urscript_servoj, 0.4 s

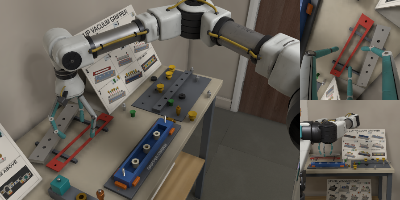R joints 104 28 -100 87 97 -84 59, 684 -109 49, -1 0 -100, 100 -2 -1, 87, tips 0 -50 199, 43 25 200, -43 25 199. Torso joints 255. Base. Camera 148 383 659, 39 -71 -59, -88 -47 -2
servoj([1.8194, 0.4893, -1.7408, 1.5190, 1.6868, -1.4678, 1.0302])
rq_move(128)
set_thumb([0.000, -0.050, 0.199])
set_index([0.043, 0.025, 0.200])
set_middle([-0.043, 0.025, 0.199])
set_torso([0.255])
set_base([0.000, 0.000, 0.0000])

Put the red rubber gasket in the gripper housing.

servoj([1.8101, 0.4857, -1.7498, 1.5158, 1.6728, -1.4494, 1.0265])
rq_move(127)
set_thumb([0.000, -0.050, 0.200])
set_index([0.044, 0.025, 0.199])
set_middle([-0.044, 0.025, 0.199])
set_base([0.000, 0.000, 0.0003])
